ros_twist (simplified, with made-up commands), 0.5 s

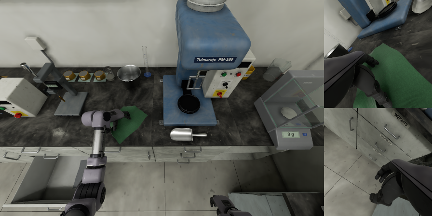R 132 -270 757, -43 0 -90, 90 0 -43, 41, tips 15 19 124, 23 75 125, 5 75 125, -11 40 66, -27 38 59. L 586 258 834, 1 0 -100, -75 66 0, 96, tips 15 13 123, 26 -104 125, 5 -107 125, -11 -40 66, -27 -38 60. Base. Head 0 57. Camera 230 0 1570, 54 0 -84, 0 -100 0

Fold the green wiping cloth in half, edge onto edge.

right_twist: {linear: {x: 0.000, y: 0.000, z: 0.000}, angular: {x: 0.00, y: 0.00, z: 0.00}}
right_gripper: {position: 0.042}
right_thumb: {thumb_x: 0.000, thumb_y: 0.000, thumb_z: 0.000}
right_index: {index_x: 0.000, index_y: 0.000, index_z: 0.000}
right_middle: {middle_x: 0.000, middle_y: 0.000, middle_z: 0.000}
right_ring: {ring_x: 0.000, ring_y: 0.000, ring_z: 0.000}
right_little: {little_x: 0.000, little_y: 0.000, little_z: 0.000}
left_twist: {linear: {x: -0.011, y: 0.011, z: 0.001}, angular: {x: 0.00, y: 0.00, z: 0.00}}
left_gripper: {position: 0.096}
left_thumb: {thumb_x: 0.000, thumb_y: 0.000, thumb_z: 0.000}
left_index: {index_x: 0.000, index_y: 0.000, index_z: 0.000}
left_middle: {middle_x: 0.000, middle_y: 0.000, middle_z: 0.000}
left_ring: {ring_x: 0.000, ring_y: 0.000, ring_z: 0.000}
left_little: {little_x: 0.000, little_y: 0.000, little_z: 0.000}
cmd_vel: {linear: {x: 0.000, y: 0.000}, angular: {z: 0.000}}
head: {pan: 0.00, tilt: 0.00}
